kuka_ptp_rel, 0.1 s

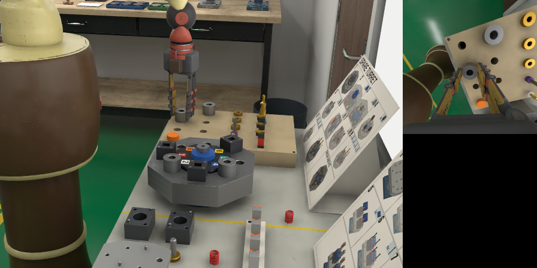R joints 11 14 49 104 0 12 117, 432 -77 35, 0 0 -100, 79 -61 0, 39. Torso joints 388. Base. Camera 118 -1421 572, 25 88 -41, 96 -26 2

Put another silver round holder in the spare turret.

PTP_REL {A1 -0.06, A2 -0.53, A3 -0.24, A4 0.33, A5 -0.02, A6 0.43, A7 0.08}
GRIP(28.2)
